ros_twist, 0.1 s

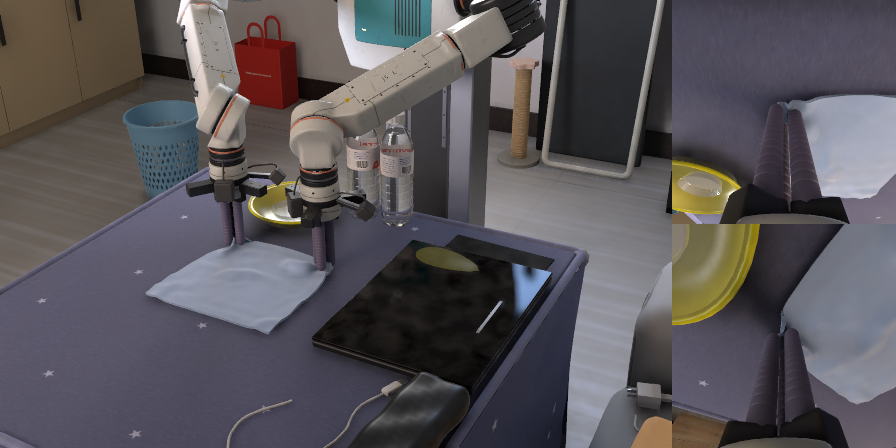R 723 -24 688, 0 0 -100, 8 100 0, 9. L 723 169 688, 0 0 -100, 97 26 0, 9. Camera 1870 901 1460, -76 -47 -46, -51 86 -4

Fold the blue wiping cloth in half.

right_twist: {linear: {x: 0.054, y: -0.008, z: 0.112}, angular: {x: 0.00, y: 0.00, z: 0.00}}
right_gripper: {position: 0.005}
left_twist: {linear: {x: 0.053, y: 0.010, z: 0.111}, angular: {x: 0.00, y: 0.00, z: 0.00}}
left_gripper: {position: 0.004}
